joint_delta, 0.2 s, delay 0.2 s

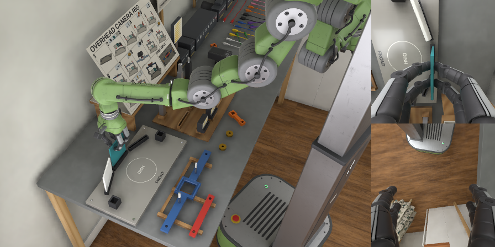R joints 89 -54 43 115 133 129 35, 84 -367 192, 0 0 -100, 98 17 0, 126, tips 18 -74 147, 18 74 147, -18 74 147, -18 -74 147. L joints 36 18 22 48 146 106 -53, 478 488 114, 0 0 -100, 96 28 0, 0, tips 18 6 146, 18 -9 146, -18 -8 146, -18 6 145. Torso joints 842. Base. Camera -277 937 1133, 46 -50 -73, -73 -69 0

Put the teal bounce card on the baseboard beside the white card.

Rm500500500r500500500 L500508488491508483507500t500479488i500531481m500531481r500472482 B500500500
